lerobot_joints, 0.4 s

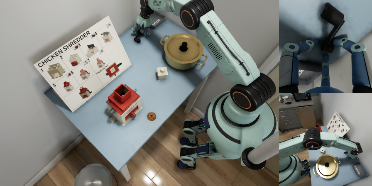R joints 42 56 59 11 48 -23, 519 -465 20, 19 -9 -98, 88 -42 22, 41, tips 0 -28 146, 25 15 147, -25 15 147. Torso joints 280. Base. Camera 318 470 961, 11 -47 -88, -98 -21 0
{"j1.pos": 42.0, "j2.pos": 56.0, "j3.pos": 59.3, "j4.pos": 11.4, "j5.pos": 47.6, "j6.pos": -22.9, "grip.pos": 29, "thumb_x.pos": 0.0, "thumb_y.pos": -28.4, "thumb_z.pos": 146.2, "index_x.pos": 25.0, "index_y.pos": 14.7, "index_z.pos": 146.6, "middle_x.pos": -24.8, "middle_y.pos": 14.6, "middle_z.pos": 146.5, "t1.pos": 280.1, "forward.pos": 0.0, "left.pos": 0.0, "turn_left.pos": 0.0}

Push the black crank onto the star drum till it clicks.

{"j1.pos": 42.0, "j2.pos": 56.2, "j3.pos": 59.2, "j4.pos": 11.5, "j5.pos": 47.3, "j6.pos": -23.1, "grip.pos": 23, "thumb_x.pos": 0.0, "thumb_y.pos": -24.2, "thumb_z.pos": 147.1, "index_x.pos": 21.1, "index_y.pos": 11.7, "index_z.pos": 146.6, "middle_x.pos": -20.8, "middle_y.pos": 11.6, "middle_z.pos": 146.5, "t1.pos": 279.9, "forward.pos": 0.1, "left.pos": 0.1, "turn_left.pos": 0.0}
